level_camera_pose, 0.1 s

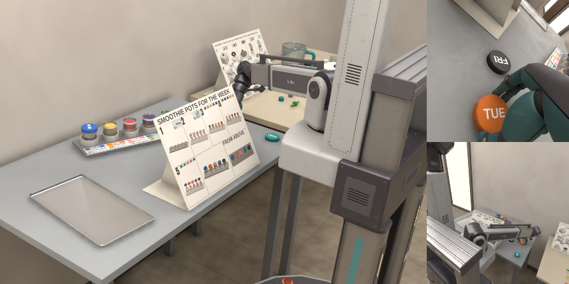R 132 896 2032, 0 100 0, -59 0 -81, 52, tips 15 12 122, 24 79 123, 6 79 123, -8 29 69, -17 30 59. Base. Camera 914, 3 44 90, 100 -6 0
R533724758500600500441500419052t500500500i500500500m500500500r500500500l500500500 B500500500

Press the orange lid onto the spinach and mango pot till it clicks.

R533719758500600500441500419037t501521496i499491499m500487497r500500496l501501498
